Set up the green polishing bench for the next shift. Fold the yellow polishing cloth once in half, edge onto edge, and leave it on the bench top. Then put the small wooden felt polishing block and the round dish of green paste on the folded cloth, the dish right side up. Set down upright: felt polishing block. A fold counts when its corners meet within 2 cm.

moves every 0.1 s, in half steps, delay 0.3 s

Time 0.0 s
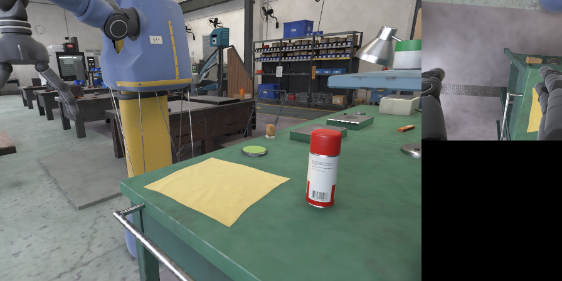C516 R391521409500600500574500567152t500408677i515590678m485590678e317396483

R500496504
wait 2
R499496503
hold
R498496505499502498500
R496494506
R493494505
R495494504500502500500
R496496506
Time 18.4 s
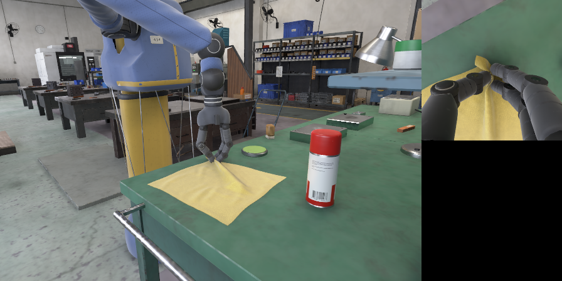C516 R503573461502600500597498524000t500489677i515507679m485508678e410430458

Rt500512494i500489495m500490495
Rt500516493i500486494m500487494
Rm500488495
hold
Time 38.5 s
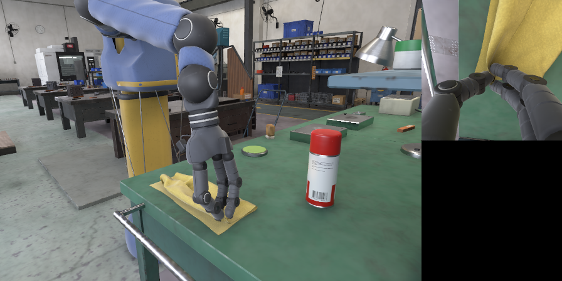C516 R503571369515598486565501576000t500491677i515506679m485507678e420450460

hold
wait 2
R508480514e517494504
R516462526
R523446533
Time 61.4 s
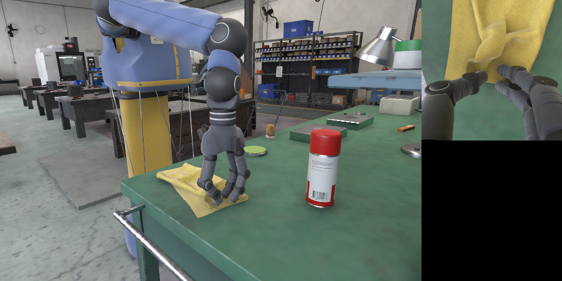C516 R506573391500600500580500560021t500478676i515522678m485522678e431450463

R494502501500500500500t500499500i500500501m500503501
R491500500t500518498i500489499m500488500
R491500500t500532494i500479495m500476497
R491502500t500536490i500475492m500472494
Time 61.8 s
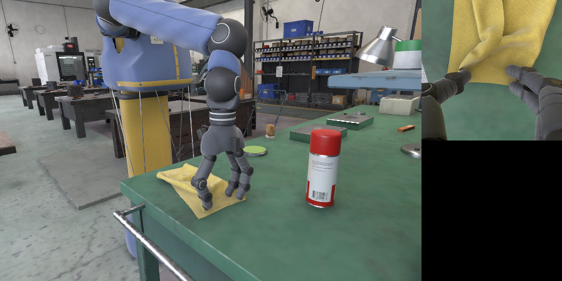C516 R505574390499600499580501560066t500451676i515534677m485544676e431450463

R491500500t500524492i500482494m500479495
Rt500510499i500490499m500489499
Rt500498504i500498503m500498502
Rt500493506i500502504m500503504
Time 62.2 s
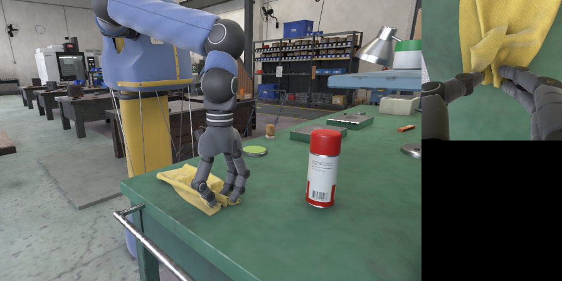C516 R503574389499600499580501560009t500485669i515513672m485520673e430451463

Rt500493504i500502503
Rt500494503i500502502m500503502
Rt500496503i500502502m500502502
Rt500496502i500503502m500503502
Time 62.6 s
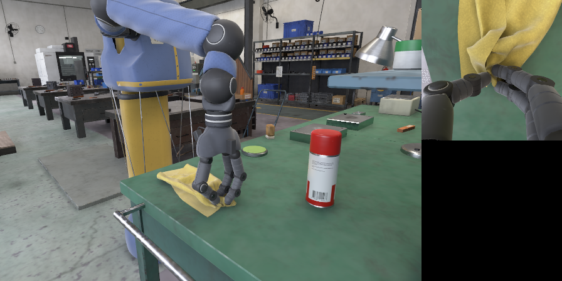C516 R503574389499600499580501560005t500485672i515510675m485516675e430450463

hold
Rt500497501i500501501
Ri500501501
Rt500498501
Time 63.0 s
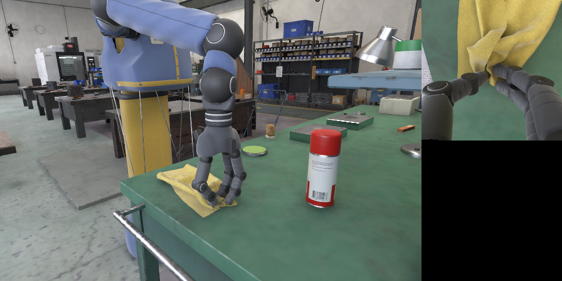C516 R503574388499600499580501560012t500481675i515512677m485518677e430450463

Ri500502501
hold
R497500503t500496501i500505501m500504501
R497496503t500489502i500514502m500510501
R500494504t500483502i500523502m500517501
R500492504t500484501i500522501m500516501
R500488504t500487500i500516500m500514500
R498484505m500507500
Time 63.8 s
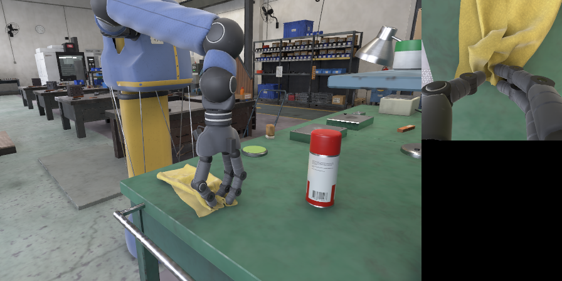C516 R503573388499600499580501560024t500474676i515519678m485524678e430450463

R498474505t500498500i500503500m500502500
R497462503t500501500m500499500
R499452503
R499448503
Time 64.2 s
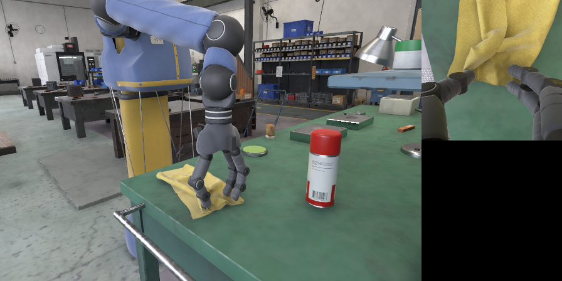C516 R503571389499600499580501560057t500459677i515538678m485539678e428448462

R499460503i500499500
hold
R500496504
hold
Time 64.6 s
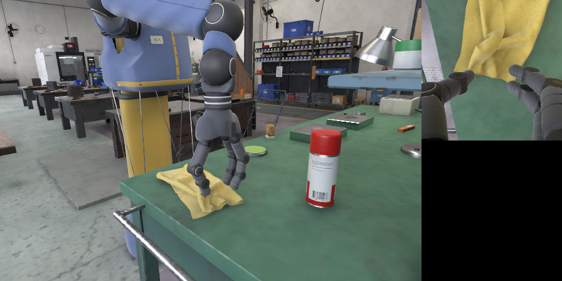C516 R503562388500600499580501560055t500460677i515538678m485538678e426443462

hold
R500498500503502497500
R503500492507504490500
R505504481512508484500
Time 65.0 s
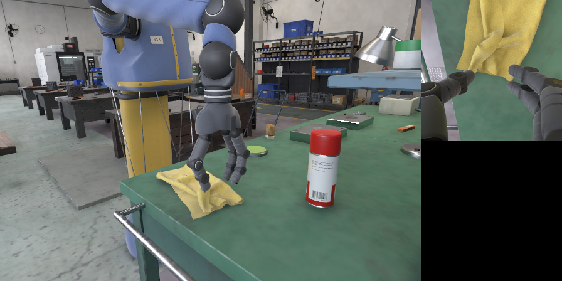C516 R503561388499600499580501560055t500460677i515537678m485538678e427443462

R507508471516510478500
R508510473516510476500e547552519
R507506482513508481500e552542523
R503500492508504488500e545532522
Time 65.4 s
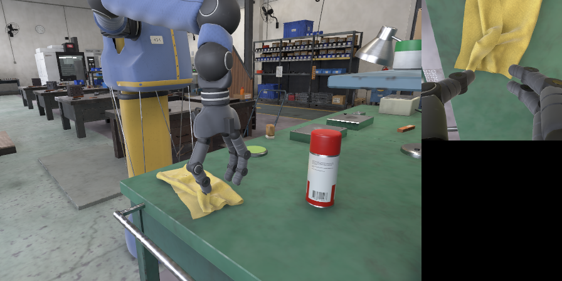C516 R504562385508600505582490557055t500461677i515537678m485538678e430448463

hold
R498494505
hold
R497496508
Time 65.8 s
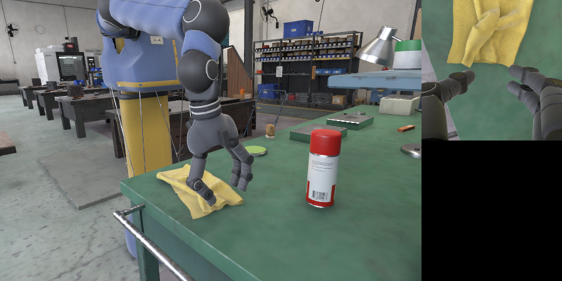C516 R506564380520597513582476552055t500461677i515537678m485538678e434452465

hold
R494504511
R493512514
R494518516
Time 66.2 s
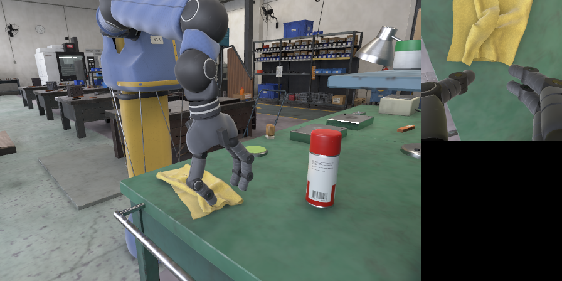C516 R506564380521597513582476552055t500461677i515537678m485538678e435453465

R494518516
R495514513
hold
R498498510
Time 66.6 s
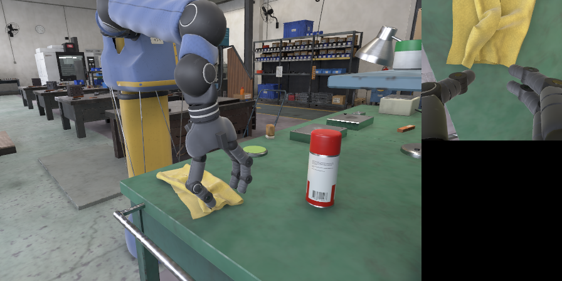C516 R505567381520597513582476552055t500461677i515537678m485538678e432454464

hold
hold
R497500508
R495504509
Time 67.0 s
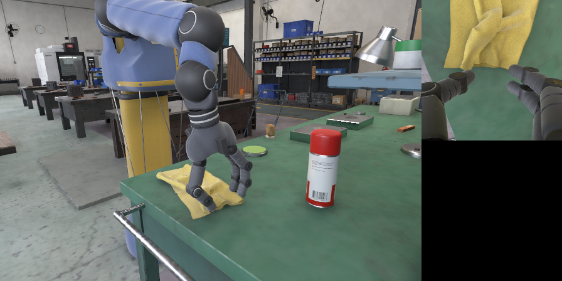C516 R505568382520597513582476552055t500461677i515537678m485538678e431454464

R495508509
R495508509
R496506511
R495504509
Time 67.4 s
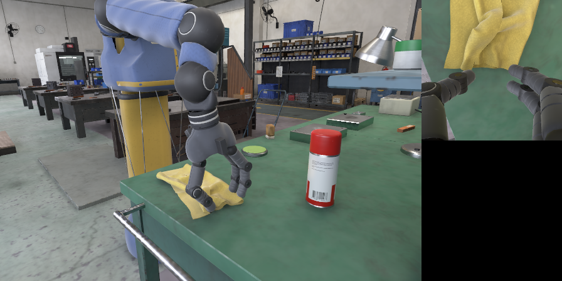C516 R505569382520597513582476552055t500461677i515537678m485538678e431455464

R495502509
hold
hold
R499500507
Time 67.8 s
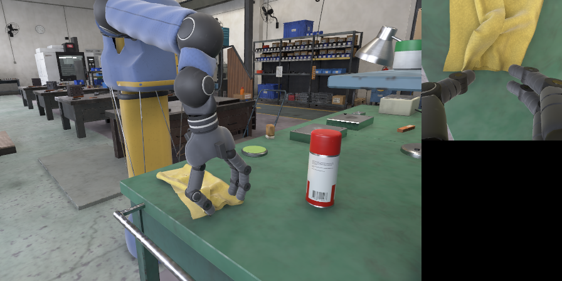C516 R505571382520597513582476552054t500461676i515537678m485538678e431456464

R498500505
R497498503
R493498499
R489498496
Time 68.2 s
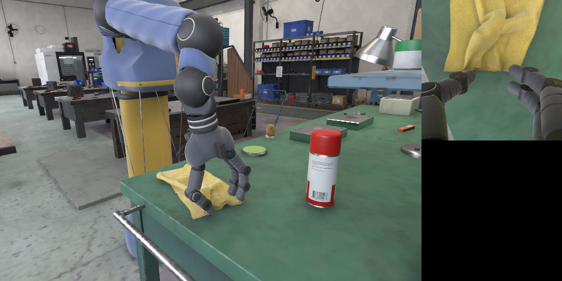C516 R505571382520597513582476552054t500462676i515537678m485538678e432456464

R488498497
R486498497t500498501
R483498496
R481498497
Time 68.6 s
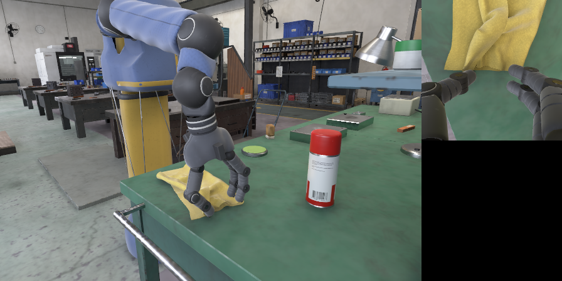C516 R503571380520597513582476552053t500462676i515537678m485538678e435457465

Rt500497501
hold
Rt500497500
hold
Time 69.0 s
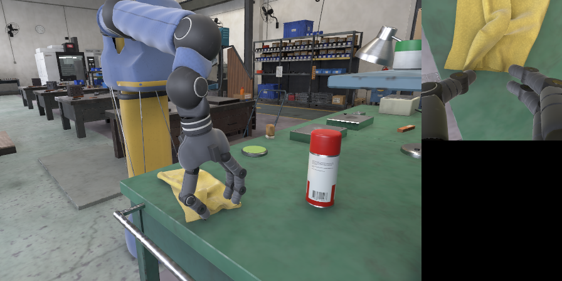C516 R501571378520597513582476552053t500462677i515537678m485538678e436458466

hold
R497500512
R500500515
R505500522
R509500526
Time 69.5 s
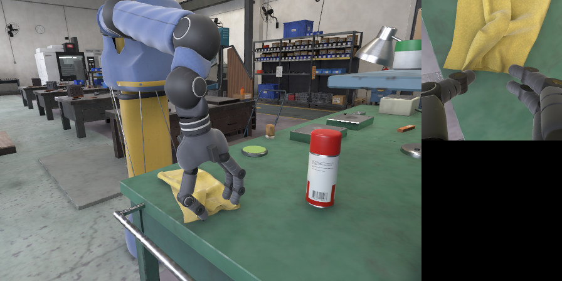C516 R501571378520597513582476552055t500461677i515537678m485538678e436458466

R513500529
R515500530
R515500528
R513500525t500500501
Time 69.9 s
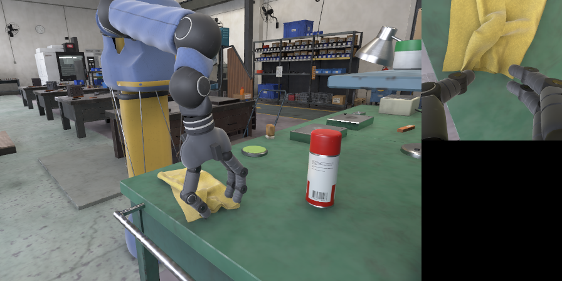C516 R503571381520597512582477552055t500460677i515537678m485538678e432457464

R509500520
R505498515
R503488512
R500474509t500501500
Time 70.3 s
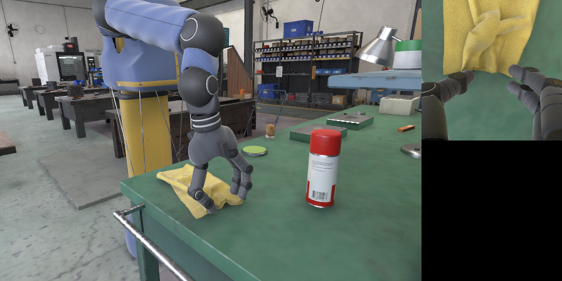C516 R506571384520597512582477552055t500460677i515537678m485538678e430456464

R499448507
R496434506t500501499
R496450506
hold
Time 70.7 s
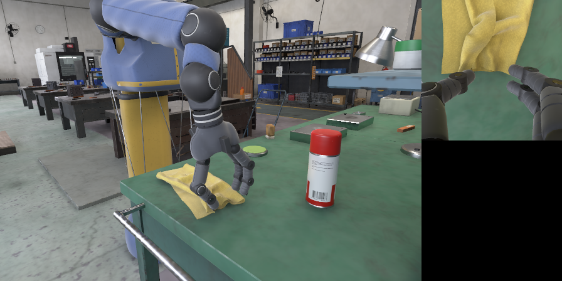C516 R507566385520597513582476552054t500461677i515537678m485538678e427452462

hold
hold
hold
hold
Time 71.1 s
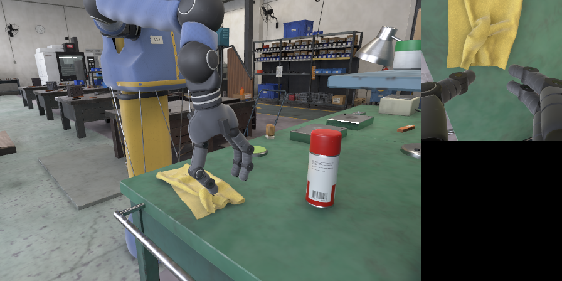C516 R507560385521597513582476552054t500461676i515537678m485538678e426449462

R497494508
R495496509
R497496508
hold
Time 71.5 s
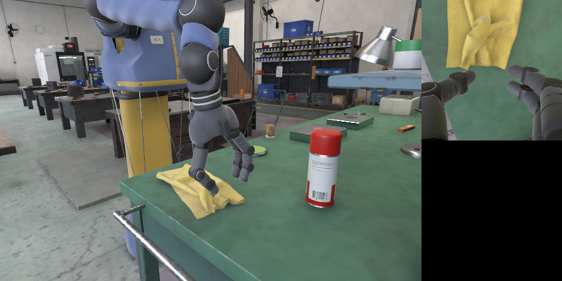C516 R507560385521597513582476552054t500461676i515537678m485538678e425449462

hold
hold
R495480518t500492500i500509500m500508500
R495462533t500483500i500517500m500516500
R495446554t500476500i500524500m500524500
